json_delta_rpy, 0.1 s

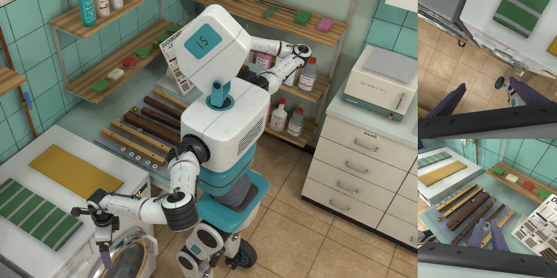R 410 -310 1072, 52 38 -76, 59 -80 0, 20. L 150 517 947, 0 0 -100, 64 -77 -1, 128. Base. Camera -519 990 2254, 38 -60 -71, -82 -57 5

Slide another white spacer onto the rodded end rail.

{"right": {"position": {"x": -3.2, "y": -10.8, "z": 14.7}, "rotation": {"roll": 0.1, "pitch": -0.1, "yaw": -3.4}, "grip": 0.00}}
